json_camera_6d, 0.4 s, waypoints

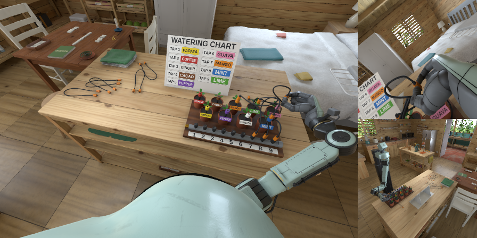R 481 -100 660, -63 -42 65, 75 -54 37, 1, tips 22 41 129, 24 68 131, 8 54 75, -14 52 66. Base. Camera 1455, 0 -61 -79
{"arm": {"position": [0.481, -0.100, 0.660], "rotation": [-0.197, -0.725, -0.661, 0.752, -0.544, 0.372], "gripper": 0.001, "thumb": [0.022, 0.041, 0.129], "index": [0.024, 0.068, 0.131], "middle": [0.008, 0.054, 0.075], "ring": [-0.014, 0.052, 0.066]}, "base": [0.000, 0.000, 0.000]}

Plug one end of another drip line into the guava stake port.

{"arm": {"position": [0.497, -0.146, 0.625], "rotation": [-0.202, -0.757, -0.621, 0.779, -0.508, 0.367], "gripper": 0.000, "thumb": [0.023, 0.052, 0.124], "index": [0.027, 0.057, 0.125], "middle": [0.008, 0.054, 0.075], "ring": [-0.014, 0.052, 0.067]}, "base": [0.000, 0.000, 0.000]}
